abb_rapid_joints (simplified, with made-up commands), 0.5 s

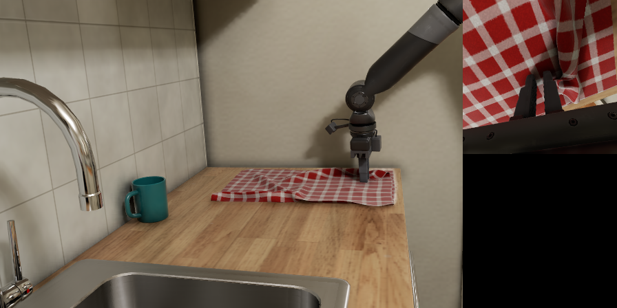R joints 7 17 -3 115 -9 48 3, 525 -107 16, -2 -13 -99, -11 -98 13, 13. Camera 463 1170 369, 32 -93 -21, -95 -31 -7
MoveAbsJ [7.0,17.5,-2.7,115.1,-9.1,47.5,3.2], v10, fine, tool0;
g_MoveTo 12.6;

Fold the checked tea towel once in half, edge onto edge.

MoveAbsJ [6.8,17.6,-3.0,115.1,-8.9,47.5,4.4], v10, fine, tool0;
g_MoveTo 24.6;
